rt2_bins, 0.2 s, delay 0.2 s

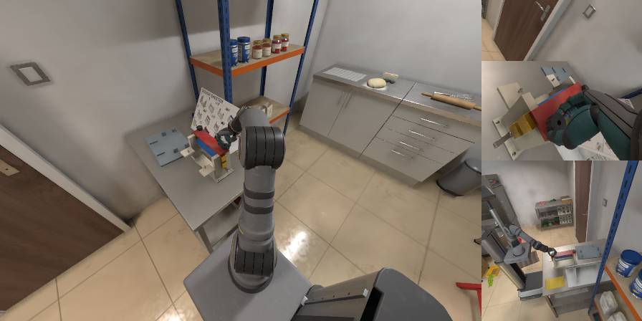R 479 -243 202, 1 2 -100, 97 25 1, 25, tips 11 19 104, 19 57 105, 3 57 105. Base. Head -43 47. Camera -3 103 716, 50 -47 -73, -69 -73 0

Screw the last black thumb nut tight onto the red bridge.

0 134 133 131 131 112 128 185 124 106 135 129 142 133 128 135 130 128 128 128 128 128
